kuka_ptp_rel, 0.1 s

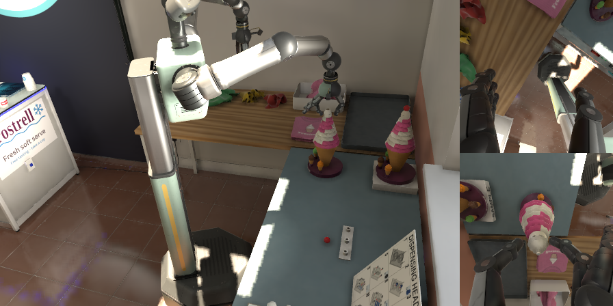R joints 111 0 -128 63 -64 36 -6, 646 -46 1083, 0 1 -100, -94 34 1, 43, tips 0 -32 145, 23 103 129, 0 29 146, -23 101 131. L joints 168 60 -139 136 -84 39 -118, 347 321 1244, 0 0 -100, 0 -100 0, 126, tips 0 76 145, 23 -74 147, 0 -74 147, -23 -74 147. Torso joints 841. Base. Camera 98 -1479 1902, 6 83 -55, 99 -13 -10

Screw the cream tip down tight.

R: PTP_REL {A1 -0.03, A2 0.03, A3 0.07, A4 -0.04, A5 -0.11, A6 -0.02, A7 0.32}
R: GRIP(38.5)
R: SET_thumb({thumb_x 0.0, thumb_y 3.1, thumb_z 0.0})
R: SET_middle({middle_x 0.0, middle_y -3.1, middle_z 0.1})
R: SET_ring({ring_x 0.0, ring_y -1.0, ring_z 1.0})
L: PTP_REL {A1 -0.03, A2 -0.06, A3 0.03, A4 0.00, A5 0.05, A6 0.02, A7 0.06}
